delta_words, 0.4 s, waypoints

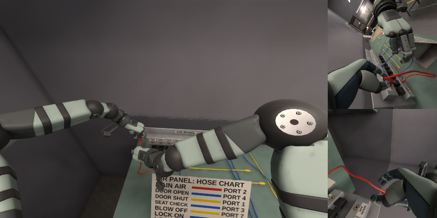R -94 463 295, 1 75 66, -99 -9 12, 36, tips 12 15 104, 20 63 105, 6 64 105, -8 34 55. L -122 443 369, 6 100 7, -100 5 4, 3, tips 13 -28 104, 14 -49 106, 6 -38 53, -8 -36 47. Base. Camera 1598, 0 58 82, 100 0 0

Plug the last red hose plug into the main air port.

R right 140 up 38 away 11 tipnear 15 cw 17 tipleft 8 close 1t500500500i500500500m500500500r500500499 L right 0 close 3t501489497i501511496m500501501r500500500 B500500500
